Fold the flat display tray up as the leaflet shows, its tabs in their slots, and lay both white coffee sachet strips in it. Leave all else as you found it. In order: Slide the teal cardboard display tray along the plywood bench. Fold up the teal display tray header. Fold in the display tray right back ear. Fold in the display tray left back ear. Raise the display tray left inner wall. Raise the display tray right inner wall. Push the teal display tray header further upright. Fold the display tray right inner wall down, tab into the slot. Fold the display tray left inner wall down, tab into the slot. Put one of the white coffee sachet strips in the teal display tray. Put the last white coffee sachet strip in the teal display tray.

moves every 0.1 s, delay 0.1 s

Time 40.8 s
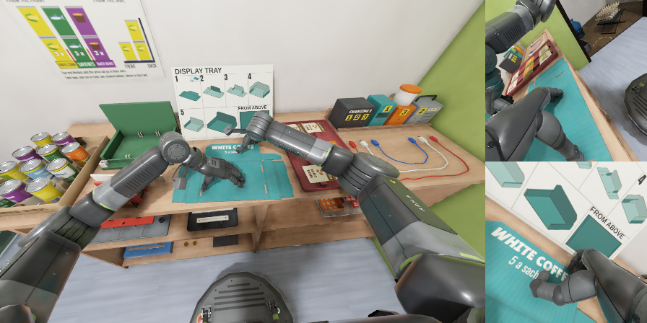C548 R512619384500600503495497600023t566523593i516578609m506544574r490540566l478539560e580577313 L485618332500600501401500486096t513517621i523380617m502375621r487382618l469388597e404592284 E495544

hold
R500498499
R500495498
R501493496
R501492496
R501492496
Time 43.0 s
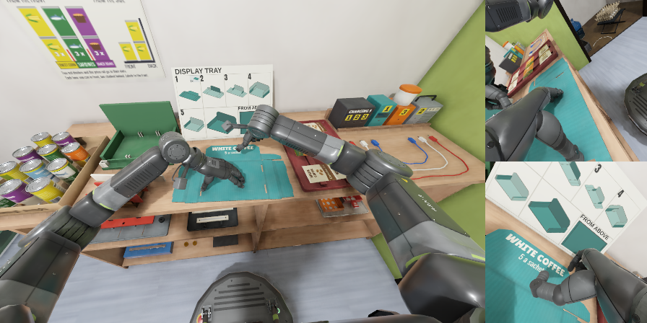C547 R513608375500600504495496600020t566523593i517572608m506544574r490540566l478539560e585574313 L485618333500600501401500486096t513516621i523380617m501375621r487382618l469388597e404592285 E495544

R500496493
R500497494
hold
hold
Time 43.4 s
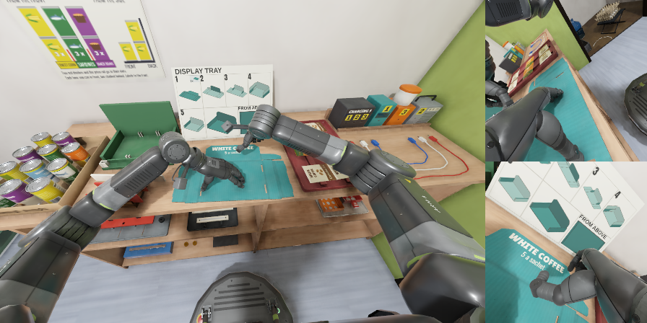C547 R513607372500600504495496600020t566523593i517572608m506544574r490540566l478539560e585574313 L485618333500600501401500486096t513516621i523380617m501375621r487382618l469388597e404592285 E495544

R500500501
hold
Rt504501497i503495502
Rt507502495i503495503
Rt507502495i503495502
Rt506502495i502494502
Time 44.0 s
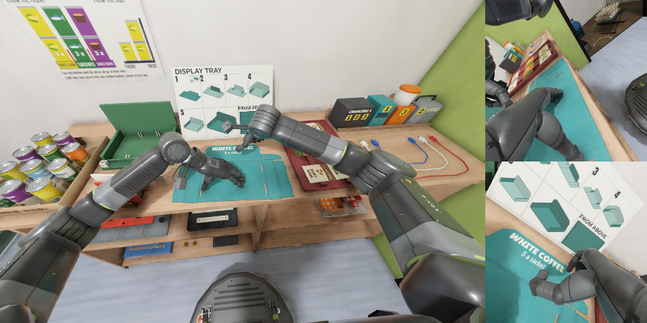C547 R513607372500600503495497600017t571524590i519568610m506544574r490540566l478539560e585574313 L485618333500600501401500486096t513516621i523380617m501375621r487382618l469388597e404592285 E495544

Rt506502495i501495502
Rt506502494
Rt506502494i500500502
Rt505502494i500502503
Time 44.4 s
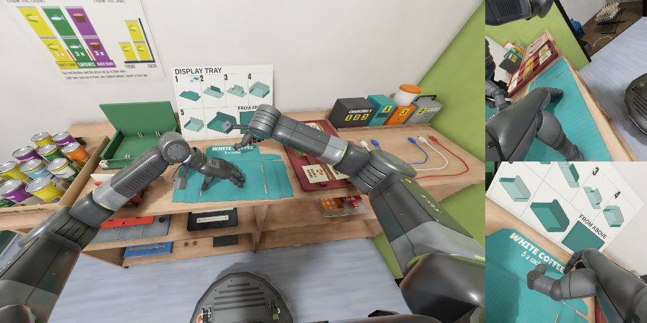C547 R513607372500600503495497600012t578527583i521563612m506544574r490540566l478539560e585574313 L485618333500600501401500486096t513516621i523380617m501375621r487382618l469388597e404592285 E495544

Rt505503494
Rt504502495i500502503
Ri500503503
hold
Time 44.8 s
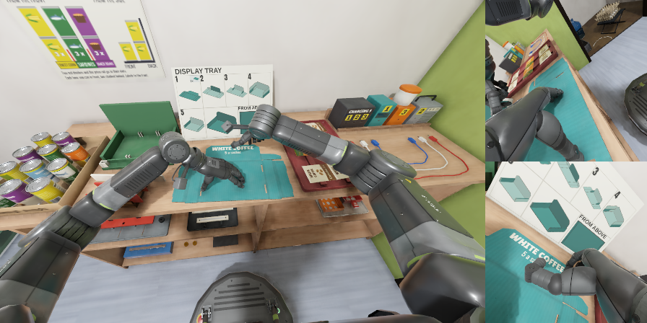C547 R513607372500600503495497600010t584530576i520566616m506544574r490540566l479539560e585574313 L485618333500600501401500486096t513516621i523380617m501375621r487382618l469388597e404592285 E495544

Ri500503503
Ri500503502
R501502504501499501500i500504502
R502506509504496501500i500504502
R504509514506494501500
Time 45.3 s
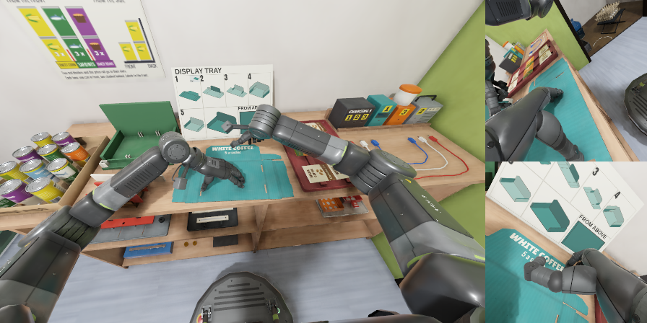C547 R513607373500600504494495600013t585530575i520571620m506544574r490540566l479539560e586574312 L485618333500600501401500486096t513516621i523380617m501375621r487382618l469388597e404592285 E495544

R504511517507493501500i500503502
R504510517507493501500i500503502
R503511516507493501500i500503502
R503510515507493501500i500504502
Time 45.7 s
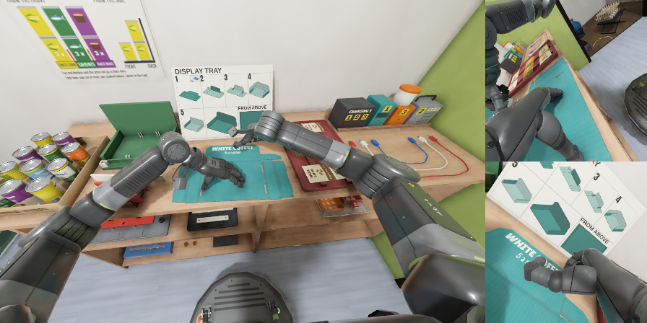C547 R515612380498599514484485598015t585530575i520576623m506544574r490540566l479539560e589577310 L485618333500600501401500486096t513516621i523380617m501375621r487382618l469388597e404592285 E495544

R504511516507493502500i500504501
R505511516506493502500i500504501
R504511516506493502500i500504501
R503512514506494501500
